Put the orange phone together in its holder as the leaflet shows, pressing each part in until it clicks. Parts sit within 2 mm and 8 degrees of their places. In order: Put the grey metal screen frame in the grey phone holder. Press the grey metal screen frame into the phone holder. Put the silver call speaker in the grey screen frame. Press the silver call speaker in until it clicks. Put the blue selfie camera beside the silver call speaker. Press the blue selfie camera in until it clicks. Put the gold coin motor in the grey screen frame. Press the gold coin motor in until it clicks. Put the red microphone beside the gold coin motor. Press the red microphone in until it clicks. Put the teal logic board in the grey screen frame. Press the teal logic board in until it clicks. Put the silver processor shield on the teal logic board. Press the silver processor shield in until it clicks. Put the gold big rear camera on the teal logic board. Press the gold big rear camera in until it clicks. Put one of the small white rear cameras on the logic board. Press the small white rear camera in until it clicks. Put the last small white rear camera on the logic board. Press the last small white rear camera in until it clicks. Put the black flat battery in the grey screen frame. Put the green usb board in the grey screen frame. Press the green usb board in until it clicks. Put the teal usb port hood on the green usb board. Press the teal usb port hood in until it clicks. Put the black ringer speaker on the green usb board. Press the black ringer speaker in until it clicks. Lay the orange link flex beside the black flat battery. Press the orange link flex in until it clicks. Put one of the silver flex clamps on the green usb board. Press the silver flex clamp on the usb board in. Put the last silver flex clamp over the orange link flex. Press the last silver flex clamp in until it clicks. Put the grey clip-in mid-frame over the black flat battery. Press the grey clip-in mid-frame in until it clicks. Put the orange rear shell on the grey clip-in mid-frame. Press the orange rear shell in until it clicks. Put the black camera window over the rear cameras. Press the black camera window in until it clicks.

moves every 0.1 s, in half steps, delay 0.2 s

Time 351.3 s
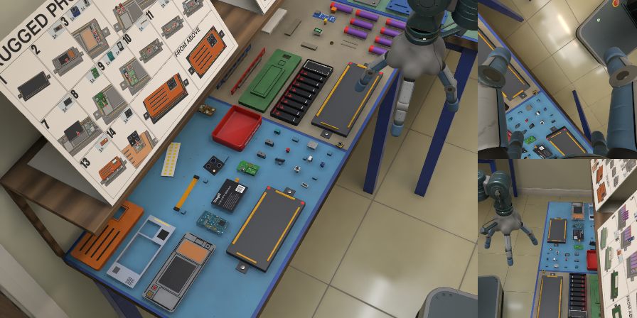C554 R569715439500600500465500406160t500407658i593500658m500593658r407500658e626658395

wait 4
Re496500488
Re489498483
Re485498484
Re483500485
Re483500485
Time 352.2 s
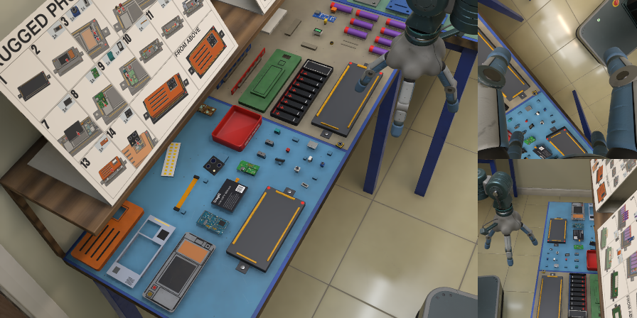C554 R569715439500600500465500406160t500407658i593500658m500593658r407500658e625658393

R498496501500502500500
R497496510500506500500e501502527
R497498505498510501500e513508549
R500504490497512502500e518514542
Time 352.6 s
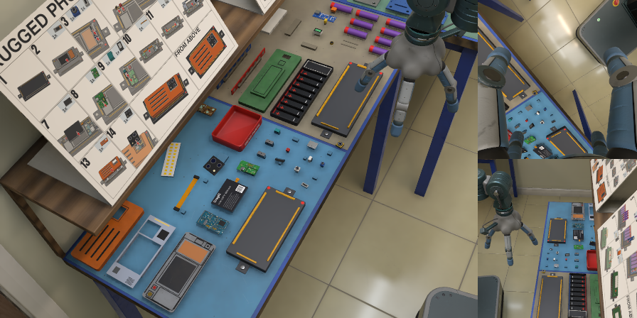C554 R569715439500600500464500407160t500407658i593500658m500593658r407500658e622658391

R498508481497512502500e511514524
R497508487497510502500e503516510
R498508494494510502500e499518506
R498506494494512502500e499518506
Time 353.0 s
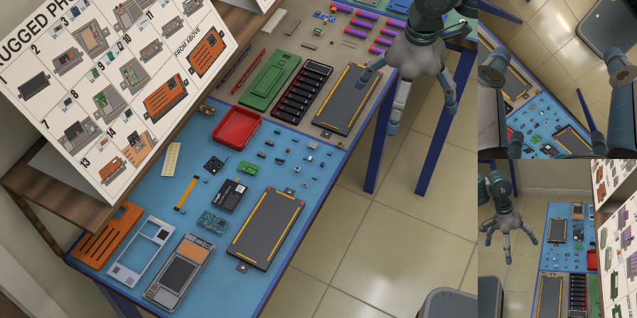C554 R569714438499600501457500410160t500407658i593500658m500593658r407500658e624658399

R498502494496512501500e501520504
R497502492496512501500e500524503
R491504479491536505500e490530503
R482508464486572508500e502500496
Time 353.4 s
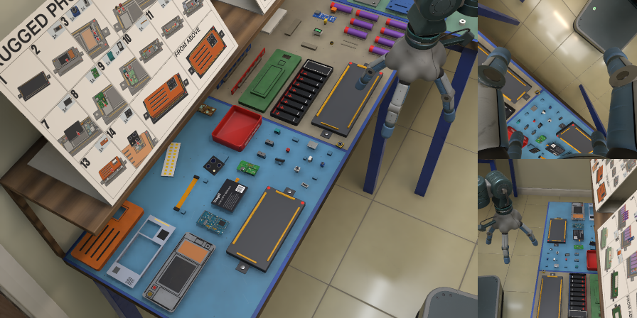C554 R568715436498600500449499414160t500407658i593500658m500593658r407500658e624659400

R477510452481592508500e510498500
R479510448478596507500e521500501
R475514449475596507500e533502500
R476514447474596505500e538500500
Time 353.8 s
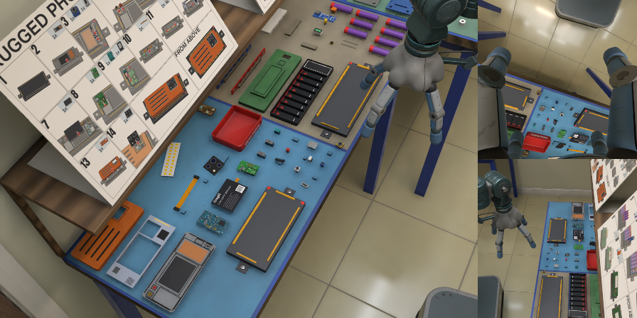C554 R565716429491599495417490446160t500407658i593500658m500593658r407500658e624659400

R476512447471596502500e537502502
R478512449468594502500e532502502
R476512450467594500500e530504502
R476510447465594497500e527508502
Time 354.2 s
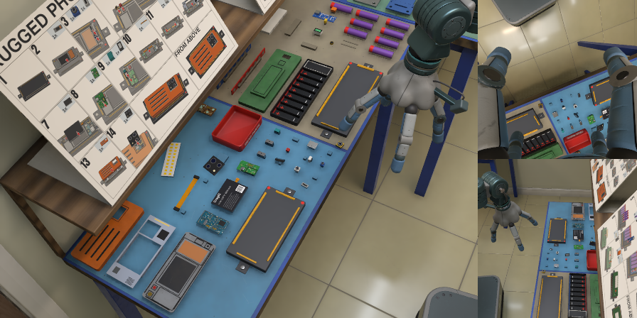C554 R559718418481597487403483518160t500407658i593500658m500593658r407500658e631659400

R476510447462592497500e520510502
R475510449459590497500e519516498
R475510449457590493500e513520495
R476510447455588492500
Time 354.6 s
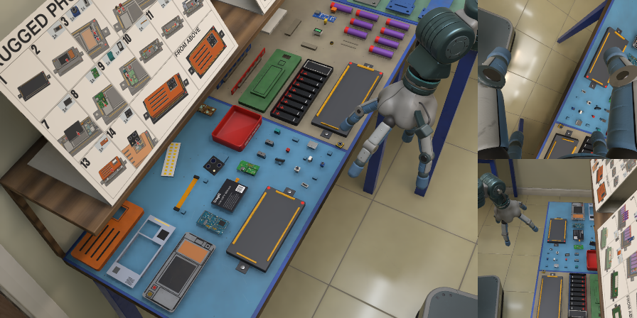C554 R553721407471593480439498579160t500407658i593500658m500593658r407500658e637660400

R479510458461572492500
R487506470471552495500
R492504483483528498500e502526493
R497500492493510501500e493544498
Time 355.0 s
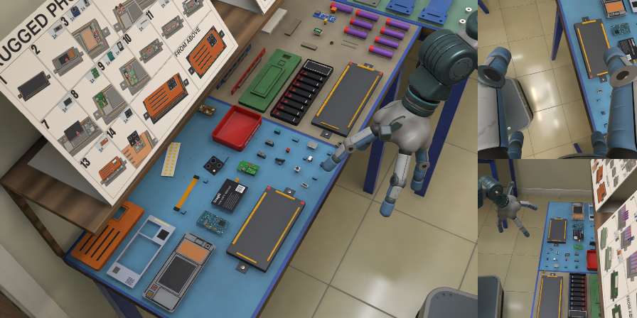C554 R548723396461588473498528596160t500407658i593500658m500593658r407500658e639662398

Re489536496
R502500499e492514496
Re480552503
Re463584514
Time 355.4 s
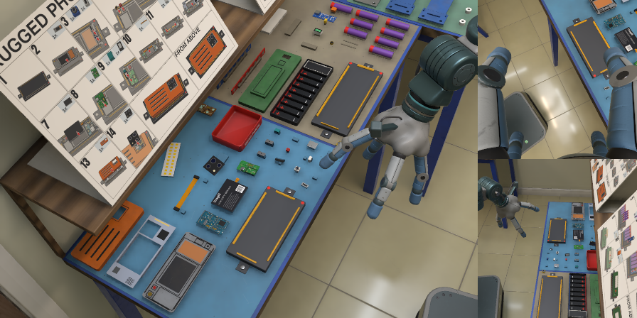C554 R547723394459587472511535593160t500407658i593500658m500593658r407500658e639668396

Re457578526
Re459554529
Re467538526
Re478520517
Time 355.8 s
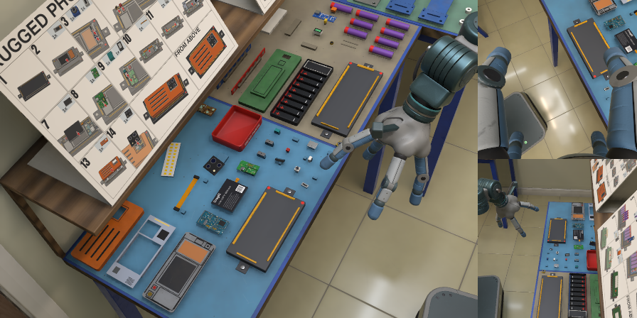C554 R547723393458586472511535593160t500407658i593500658m500593658r407500658e633681399

hold
hold
hold
hold
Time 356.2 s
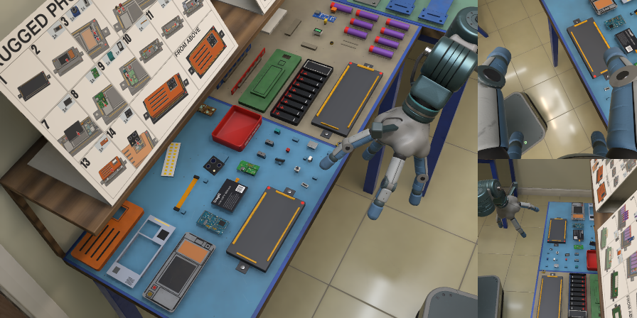C554 R547723394458586472510535593160t500407658i593500658m500593658r407500658e628687402

Re513484490
Re525468480
Re530460479
Re528460481
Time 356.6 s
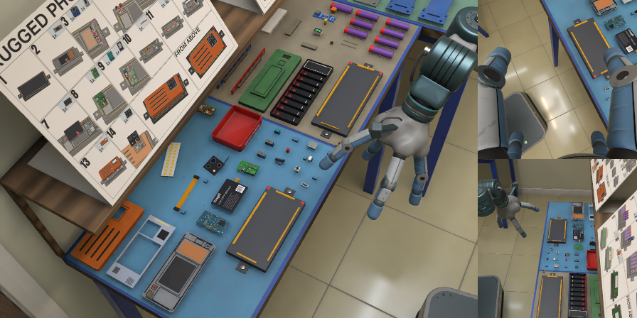C554 R547723394459586471510536593160t500407658i593500658m500593658r407500658e629685402

Re525458483
Re524456486
Re523456490
Re516458495
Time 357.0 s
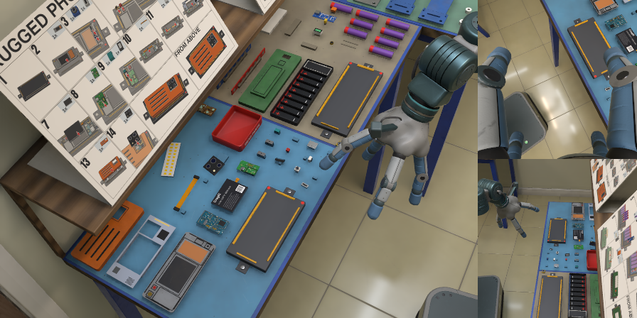C554 R547723394459586471510536593160t500407658i593500658m500593658r407500658e635676398

Re513464497
Re510466500
Re507468502
Re507470502
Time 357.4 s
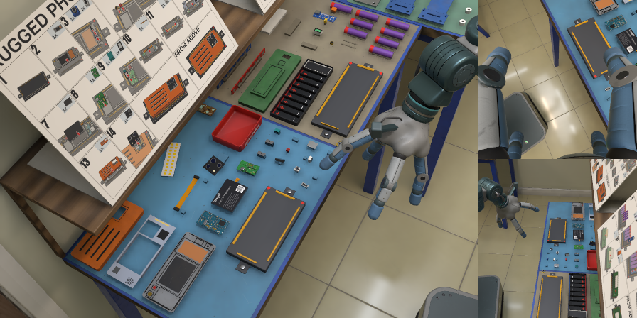C554 R547723394459586471510536593160t500407658i593500658m500593658r407500658e639668397

Re504472502
hold
hold
hold
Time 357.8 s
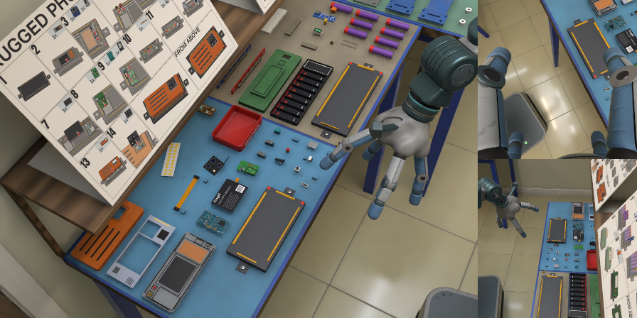C554 R547723394458586471510536593160t500407658i593500658m500593658r407500658e640661397

hold
B500500499
B502500492
B505500478
B508500462
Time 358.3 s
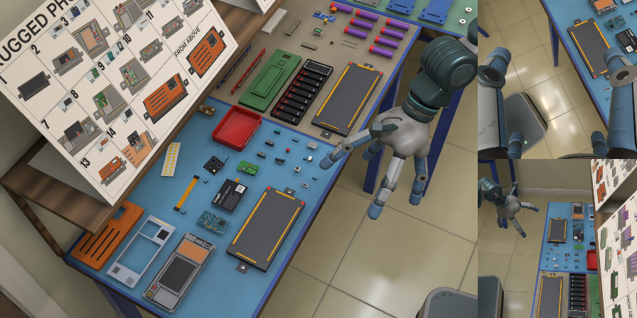C554 R547723394458586471510536593160t500407658i593500658m500593658r407500658e640661397

R500500503 B511499449
B514499439
R501500501 B515499433
R501500501 B516499431
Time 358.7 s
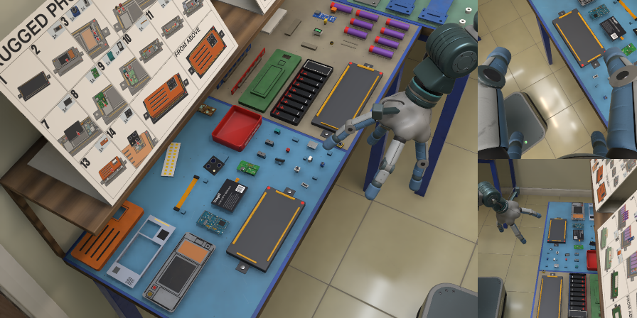C554 R550723406456586476520535591160t500407658i593500658m500593658r407500658e643661399

B516499432
B514499437
B512499445
B510499456
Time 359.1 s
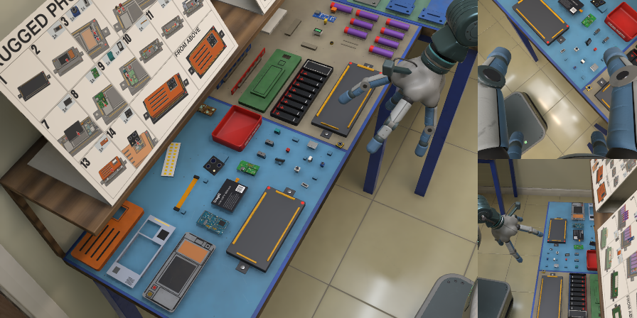C554 R559723431452586486539536585160t500407658i593500658m500593658r407500658e648661404

R498500499 B507500470
B504500486
R497500496 B506500497
B517500501
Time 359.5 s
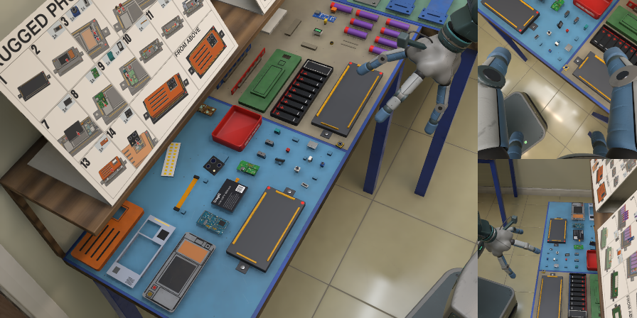C554 R568723445450586493550536579160t500407658i593500658m500593658r407500658e652661406

B533500501
B544500500
B549500500
B547500500
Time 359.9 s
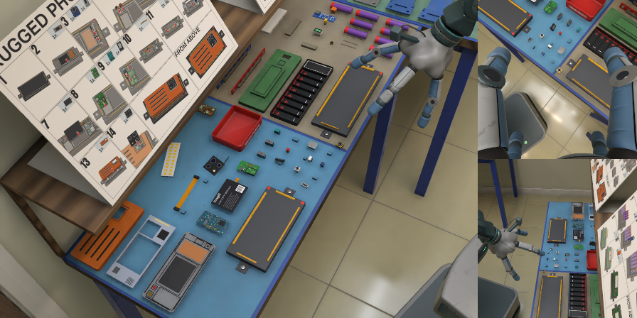C554 R563723451450586493551536578160t500407658i593500658m500593658r407500658e647661412

B538500500
B524500500
B510500502
B501500508
